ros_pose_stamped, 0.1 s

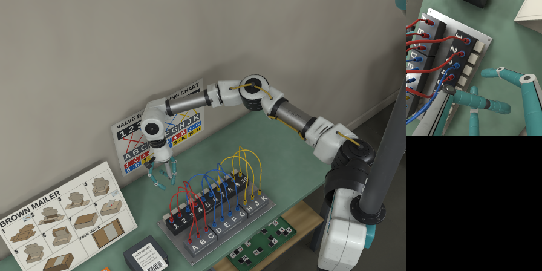R 625 -167 155, -19 15 -97, 76 -60 -24, 50, tips 0 53 155, 18 10 200, -17 10 199. Base. Camera 153 756 1565, 23 -63 -74, -95 -32 -2
pose: {position: {x: 0.6246, y: -0.1668, z: 0.1547}, orientation: {x: -0.892, y: -0.435, z: 0.055, w: 0.109}}
gripper: {position: 0.0497}
thumb: {thumb_x: 0.0000, thumb_y: 0.0531, thumb_z: 0.1546}
index: {index_x: 0.0178, index_y: 0.0102, index_z: 0.1998}
middle: {middle_x: -0.0174, middle_y: 0.0103, middle_z: 0.1994}
base: {forward: 0.0000, left: 0.0000, turn_left: 0.000}

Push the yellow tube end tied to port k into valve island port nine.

pose: {position: {x: 0.6302, y: -0.1949, z: 0.2028}, orientation: {x: -0.920, y: -0.386, z: 0.026, w: 0.059}}
gripper: {position: 0.0495}
thumb: {thumb_x: 0.0000, thumb_y: 0.0530, thumb_z: 0.1546}
index: {index_x: 0.0175, index_y: 0.0099, index_z: 0.1997}
middle: {middle_x: -0.0175, middle_y: 0.0102, middle_z: 0.1993}
base: {forward: -0.0001, left: 0.0000, turn_left: 0.000}
